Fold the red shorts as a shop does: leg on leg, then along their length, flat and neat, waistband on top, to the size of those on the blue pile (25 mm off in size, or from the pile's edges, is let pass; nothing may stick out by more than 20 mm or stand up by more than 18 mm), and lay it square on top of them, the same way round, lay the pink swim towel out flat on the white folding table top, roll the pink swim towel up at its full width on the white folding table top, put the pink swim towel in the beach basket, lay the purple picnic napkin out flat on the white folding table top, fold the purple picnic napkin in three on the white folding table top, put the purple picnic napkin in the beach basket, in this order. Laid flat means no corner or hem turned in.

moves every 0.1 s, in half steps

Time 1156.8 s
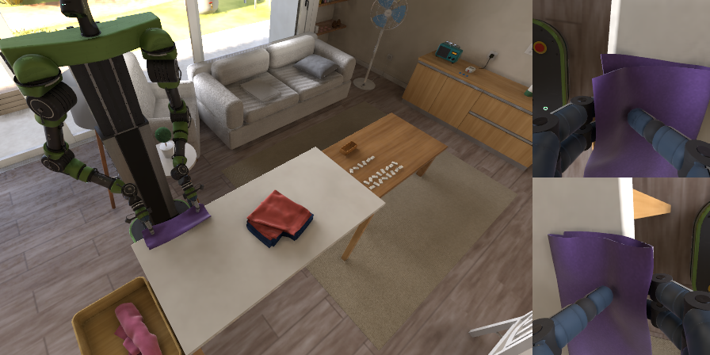C548 R368831448524593471442538572013t500484645i512514646m488514646e271743489 L420832485515597481561476425011t500514646i512486647m488486647e392745586

Rt500504500i500495500m500495500 Lt500495500i500505500m500505500
Rt500504500i500495500m500495500 Lt500495500i500505500m500505500
Rt500504500i500495500m500495500 Lt500495500i500505500m500505500
Rt500504500i500495500m500495500 Lt500494500i500505500m500505500
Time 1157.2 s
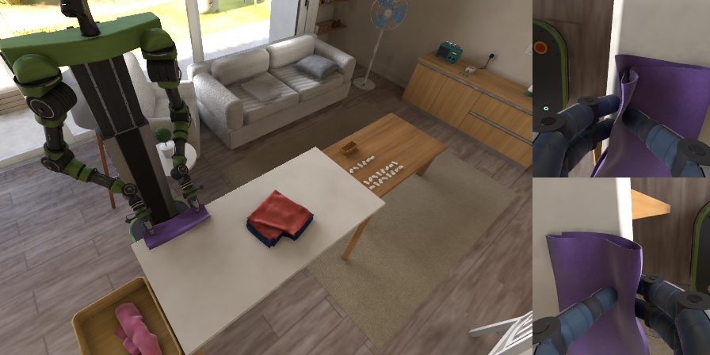C548 R367832448524593471442538572002t500489645i512508647m488508647e271743488 L420832485515597481561476425001t500509646i512491647m488491647e392745587

Rt500504500i500495500m500495500 Lt500494500i500506500m500506500
Rt500505500i500495500m500495500 Lt500498499i500507499m500507499
Rt500506500i500494500m500494500 Li500509499m500508499
Rt500503499i500497499m500497499 Lt500493497i500506497m500505498
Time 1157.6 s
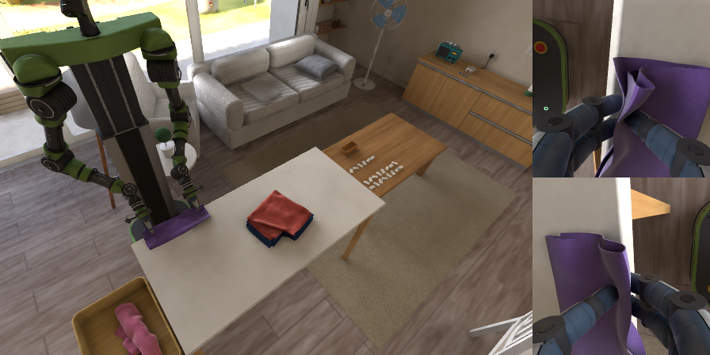C548 R367832448524593471442538572000t500489647i512506648m488506648e271743488 L420832486515597481561476425000t500511647i512494649m488494648e392745587

Rt500508497i500493497m500493497 Lt500489496i500507497m500506497
Rt500512494i500490495m500489495 Lt500485494i500508495m500508495
Lm500508496
Rt500512495i500490496
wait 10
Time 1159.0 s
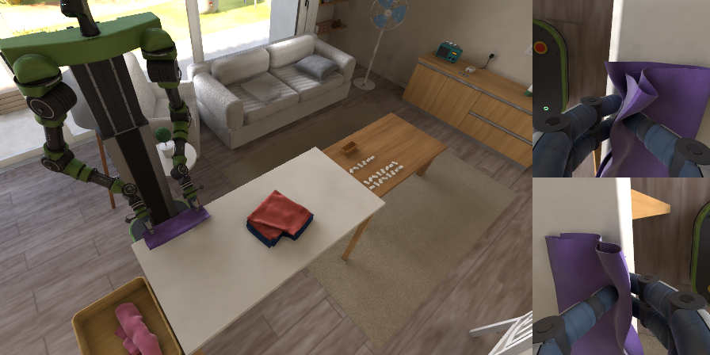C548 R367832448524593471442538572000t500489647i512506648m488506648e271743488 L420832485515597481561476425000t500509647i512493648m488492648e392745587

R500494500501500502500 L500496500
R500488497502500503500t500516493i500487494m500487494 L500490500t500484493i500512495m500512495
R500484497504500505500t500519491i500485493m500484493 L502486499t500481491i500515493m500514493
R503482498505500503500i500484493 L502482499501500502500m500515493
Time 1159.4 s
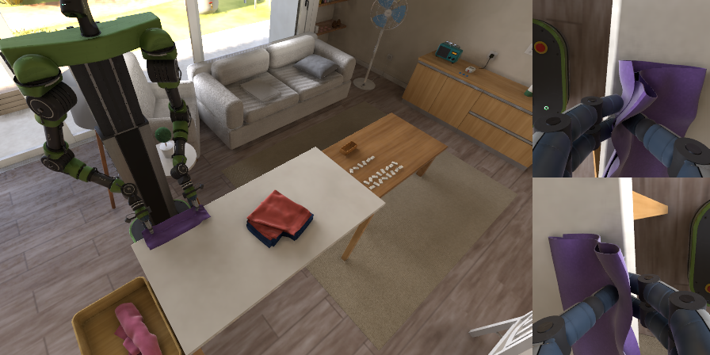C548 R367830448523593472442536573000t500489647i512506648m488506648e271743489 L420831485515597481561476425000t500508646i512493648m488493648e392745587

R503482498505500503500 L500482497t500481491
R503482498505500503500 L500480497502500503500
R502482496505500503500 L500480497
R502482496504500505500 L503480498502500503500
